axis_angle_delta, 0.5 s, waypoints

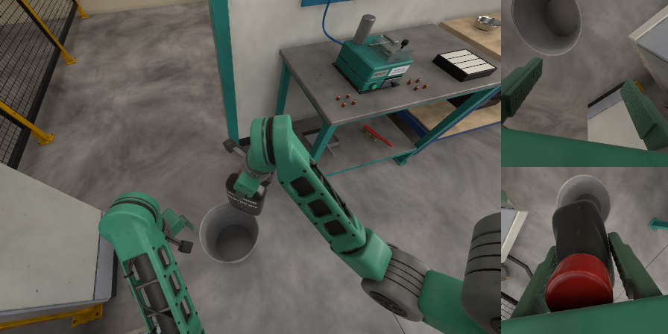R 400 -225 1048, 26 6 -97, 23 -97 0, 57. L 476 5 944, 0 0 -100, 0 100 0, 104. Base. Head -52 59. Camera 242 -53 1539, 32 -40 -86, -78 -62 0

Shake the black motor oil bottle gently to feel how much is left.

right position: 0.0 0.0 0.2; rotation: 0.09 0.98 -0.19 0.5; gripper: 4.8
left position: 0.0 0.1 0.1; rotation: -0.82 -0.57 -0.02 0.1
base: 0.1 -0.1 -1.7
